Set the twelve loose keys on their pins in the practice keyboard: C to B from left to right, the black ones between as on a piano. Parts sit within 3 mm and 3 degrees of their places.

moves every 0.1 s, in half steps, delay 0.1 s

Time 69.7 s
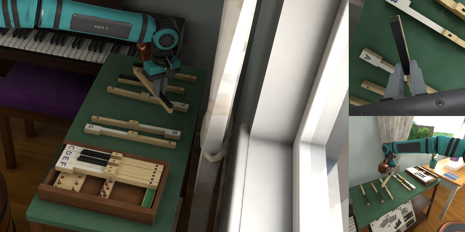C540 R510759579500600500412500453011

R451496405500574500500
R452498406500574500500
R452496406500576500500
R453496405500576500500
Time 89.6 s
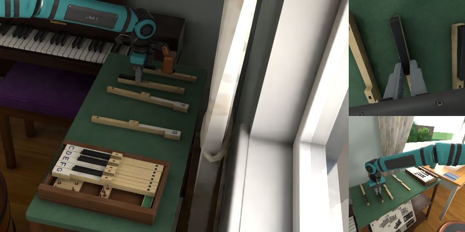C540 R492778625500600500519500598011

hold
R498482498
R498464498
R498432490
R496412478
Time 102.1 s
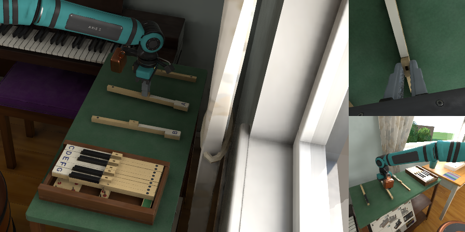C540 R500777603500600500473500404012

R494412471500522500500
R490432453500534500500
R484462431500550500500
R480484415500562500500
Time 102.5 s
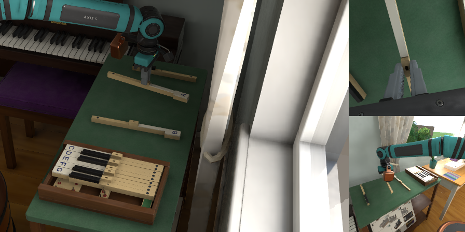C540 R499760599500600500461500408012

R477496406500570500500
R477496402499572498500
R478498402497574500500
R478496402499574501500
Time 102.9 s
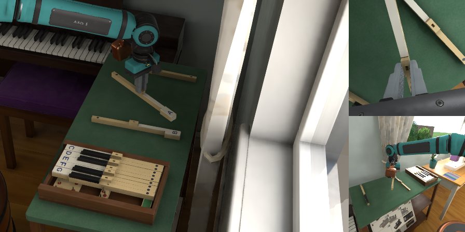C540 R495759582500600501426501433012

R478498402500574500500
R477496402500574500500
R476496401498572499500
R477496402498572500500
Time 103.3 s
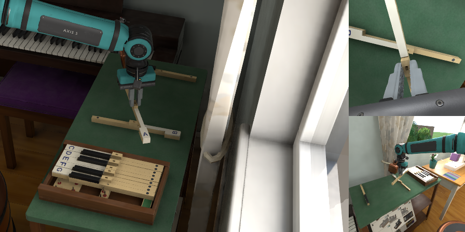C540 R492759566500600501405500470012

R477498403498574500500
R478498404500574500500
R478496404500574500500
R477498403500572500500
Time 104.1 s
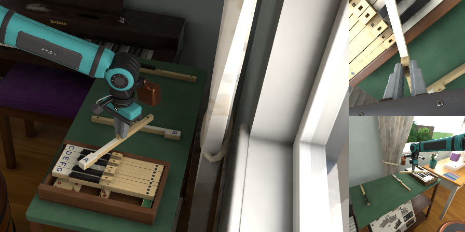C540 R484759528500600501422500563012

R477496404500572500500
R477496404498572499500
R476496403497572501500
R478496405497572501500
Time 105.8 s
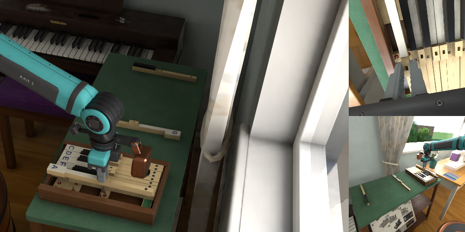C540 R475761486500600500521500598012

hold
R498496502
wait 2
R500498502
R500502502
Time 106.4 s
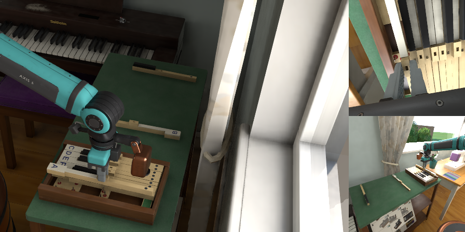C540 R475761487500600500521500598012

R502504502
R500508502
R498508500
R498510500
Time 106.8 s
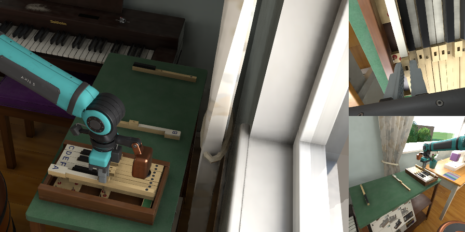C540 R475762487500600500521500598012

R498508500
R498510502
R498510502
R497510503
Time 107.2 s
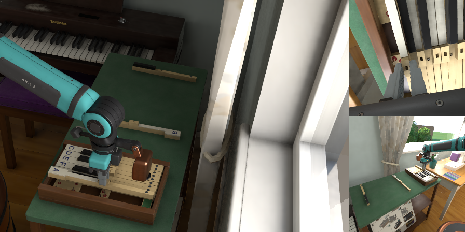C540 R475765487500600500521500598012

R496510501
R498510500
R498510500
R498510502
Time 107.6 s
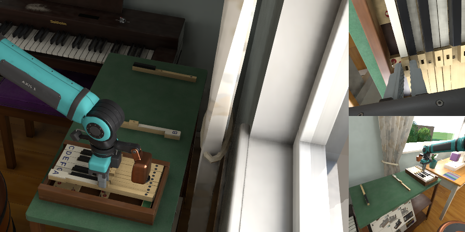C540 R475767487500600500521500598012

R498508502
R498506502
hold
hold
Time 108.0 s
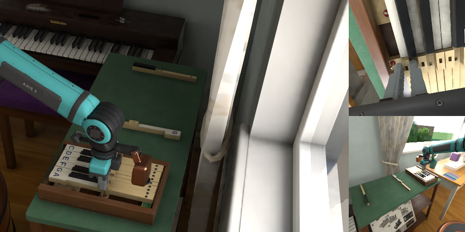C540 R475769487500600500521500598012

hold
R498498500500500500514
R498498500500500500505
hold
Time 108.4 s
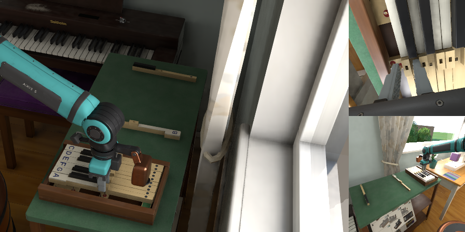C540 R475769487500600500521500598025

hold
R498490502
R498474502
R500464510500500500506
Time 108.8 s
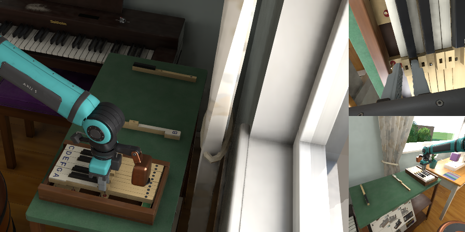C540 R475769487500600500521500598017

R503468524
R506478548
R512488575
R515494601
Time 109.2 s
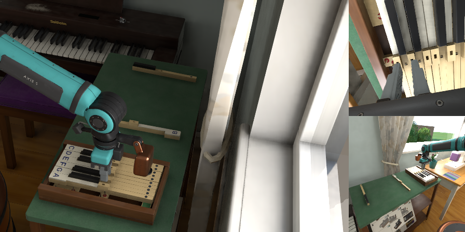C540 R476764493499600500521500598017

R519498619
R521498626
R523496628
R523496628
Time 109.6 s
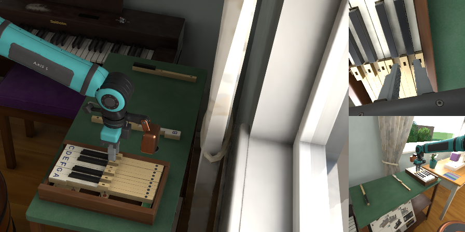C540 R480764514499600500521500598023

R521498628
R521498628
R522498630
R524496630
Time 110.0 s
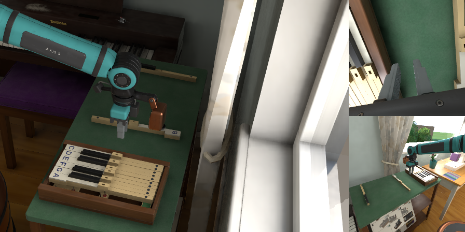C540 R484764535499600500521501598023

R524498630
R523498628
R521498628
R521496628
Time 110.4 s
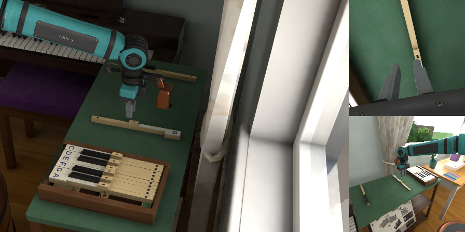C540 R489764563499600500521501598023

R523498628
R523498628
R523498628
R521498628
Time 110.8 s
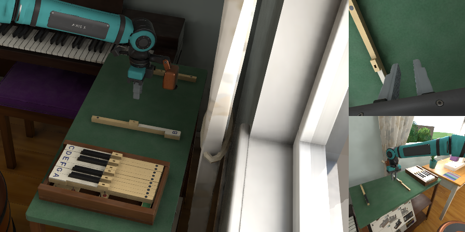C540 R494764587499600500521501598023

R523496628
R523498628
R523498628
R521500628
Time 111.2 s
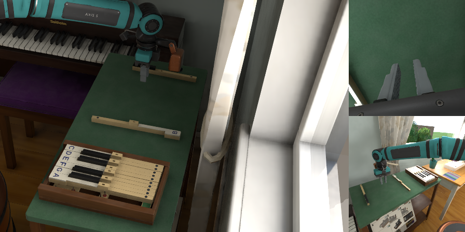C540 R498764611499600500521501598023

R521502626
R521510620
R520528606
R516540585
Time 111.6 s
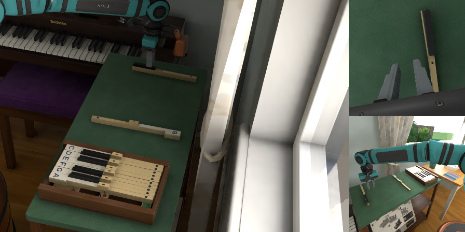C540 R502765635500600500521501598023

R510538557
R505524532
R501510512
hold
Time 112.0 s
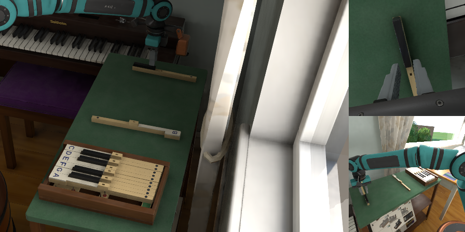C540 R504772645499600500521500598023

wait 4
R499498496
hold
hold
R497496497
hold
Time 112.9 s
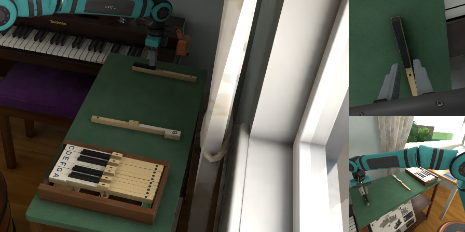C540 R505772646499600500521500598023

hold
R498504498
R497512497
R497520497
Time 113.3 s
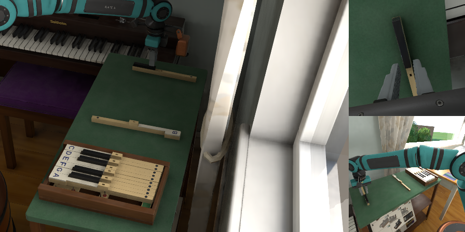C540 R504773645500600500521500598023

R499524496
R500520498
R500512498
R498504498
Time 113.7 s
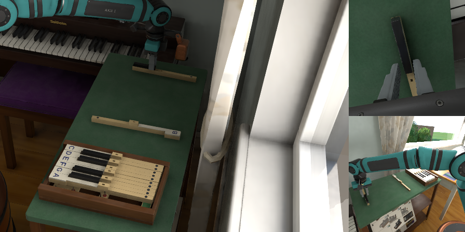C540 R504777645499600500521500598023

hold
hold
R500496498500500498477
hold
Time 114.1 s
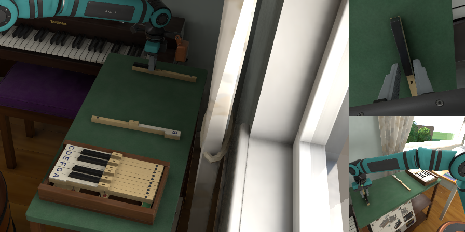C540 R504778645499600500521500598023

hold
hold
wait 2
R498480498
R497460497
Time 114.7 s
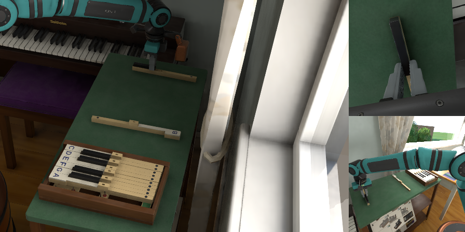C540 R504778645500600500521500598011

R496430489
R493410477
R490412453
R483432430
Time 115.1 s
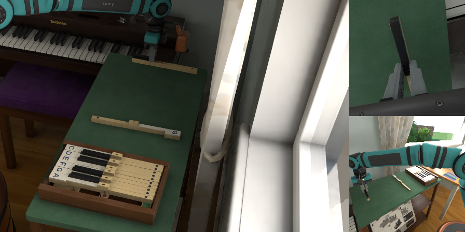C540 R504765643500600500521500598011

R478460405
R474480387
R472492377
R471496375
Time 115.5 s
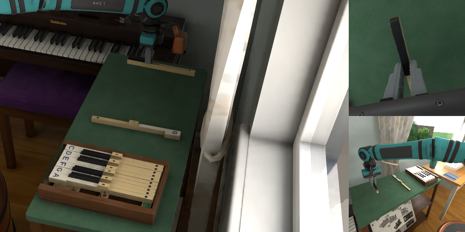C540 R500759625500600500521500598011

R469498376
R469498376
R471496375
R471496375
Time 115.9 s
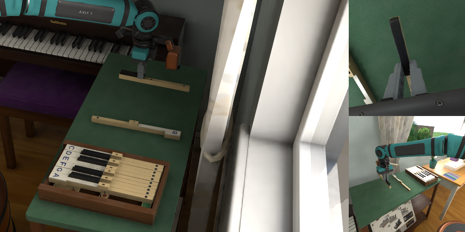C540 R494759601500600501521499598011

R469498376
R470496378
R470496378
R472496377
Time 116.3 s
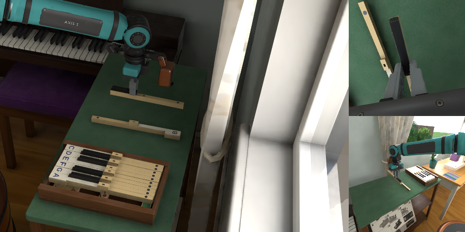C540 R489759578500600501521499598011

R470498378
R472498377
R470498378
R472496377
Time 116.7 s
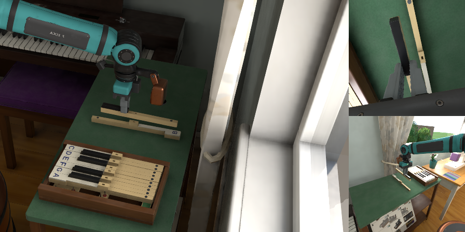C540 R484759555500600501521499598011

R470496378
R471498375
R469498376
R470496378
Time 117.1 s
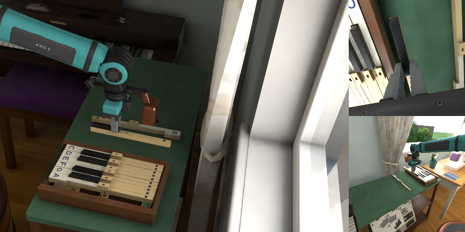C540 R479759534500600501521499598011

R470496378
R472496377
R472498377
R472498381
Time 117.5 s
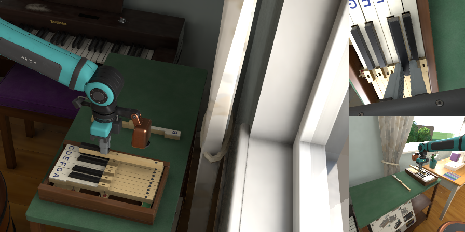C540 R473759508500600501521499598011

R473498393
R476498409
R484504436
R489510459
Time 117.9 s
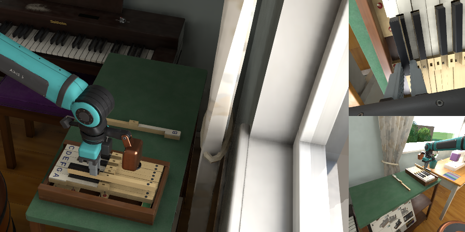C540 R468759488500600501521499598011

R494508481
hold
hold
hold
hold
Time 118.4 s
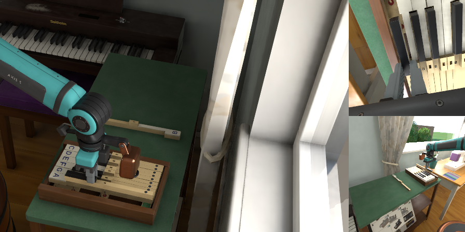C540 R467761485500600500521500598011

R498498502
R499498504
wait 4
R498500502500502500500
R497502503
